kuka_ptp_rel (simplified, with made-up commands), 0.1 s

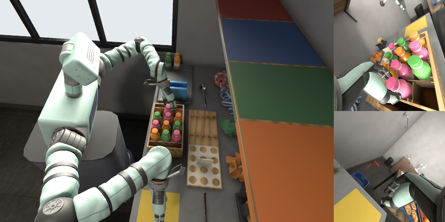R joints 152 94 -137 120 -151 137 -92, 441 -444 941, -2 -13 -99, -14 -98 14, 11, tips 13 27 105, 18 51 105, 3 52 105. L joints 94 65 -62 120 100 -70 47, 503 62 906, -1 -3 -100, -60 80 -2, 42, tips 13 -12 104, 18 -67 105, 3 -66 105. Torso joints 125. Base. Camera 449 -569 1645, 5 63 -77, 100 -6 1

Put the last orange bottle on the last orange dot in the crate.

R: GRIP(10.6)
L: PTP_REL {A1 1.29, A2 0.35, A3 0.37, A4 -0.36, A5 1.93, A6 -0.80, A7 -0.13}
L: GRIP(41.6)
